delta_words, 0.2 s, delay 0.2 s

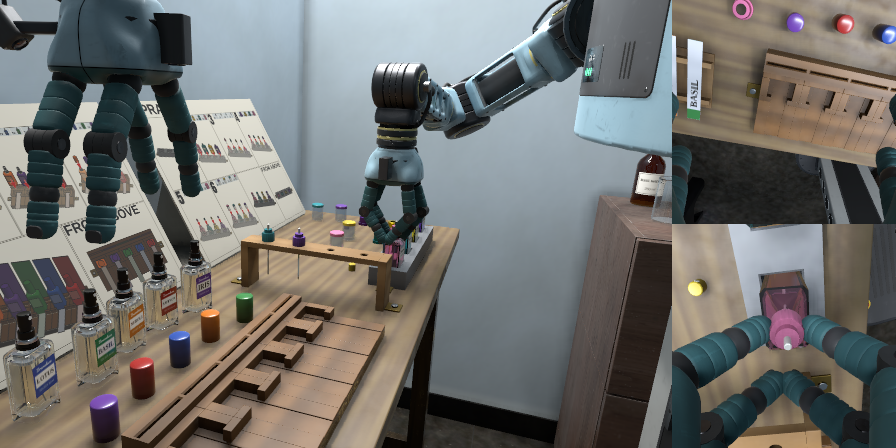R 94 217 743, 1 100 0, 90 0 -43, 13, tips 19 -13 130, 19 16 131, -19 5 130, -19 -6 130. L -146 82 350, 0 100 0, 13 0 99, 112, tips 19 66 131, 19 -66 131, -19 -66 131, -19 66 131. Base. Camera 301, 1 27 96, 100 -4 0

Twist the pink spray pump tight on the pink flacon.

R left 2 away 2 cw 7 close 13t500511496i500480491m500483490r500518491 L right 0 B500500500
